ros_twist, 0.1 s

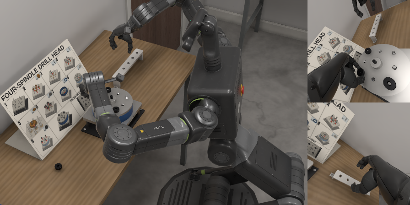R 471 -198 182, 0 1 -100, 97 -25 0, 59, tips 15 10 124, 24 84 125, 6 84 125, -10 40 66, -22 39 60. L 495 100 130, 0 0 -100, -53 85 0, 13, tips 16 -27 124, 15 -65 126, 7 -44 75, -10 -41 67, -21 -40 60. Camera -45 1357 1391, 17 -71 -68, -97 -23 0

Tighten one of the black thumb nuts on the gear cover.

right_twist: {linear: {x: 0.000, y: 0.000, z: 0.000}, angular: {x: 0.00, y: 0.00, z: 0.00}}
right_gripper: {position: 0.059}
right_thumb: {thumb_x: 0.000, thumb_y: 0.000, thumb_z: 0.000}
right_index: {index_x: 0.000, index_y: 0.000, index_z: 0.000}
right_middle: {middle_x: 0.000, middle_y: 0.000, middle_z: 0.000}
right_ring: {ring_x: 0.000, ring_y: 0.000, ring_z: 0.000}
right_little: {little_x: 0.000, little_y: 0.000, little_z: 0.000}
left_twist: {linear: {x: 0.000, y: 0.000, z: 0.000}, angular: {x: 0.00, y: 0.00, z: 0.00}}
left_gripper: {position: 0.000}
left_thumb: {thumb_x: 0.000, thumb_y: 0.000, thumb_z: 0.000}
left_index: {index_x: 0.000, index_y: 0.000, index_z: 0.000}
left_middle: {middle_x: 0.000, middle_y: 0.000, middle_z: 0.000}
left_ring: {ring_x: 0.000, ring_y: 0.000, ring_z: 0.000}
left_little: {little_x: 0.000, little_y: 0.000, little_z: 0.000}
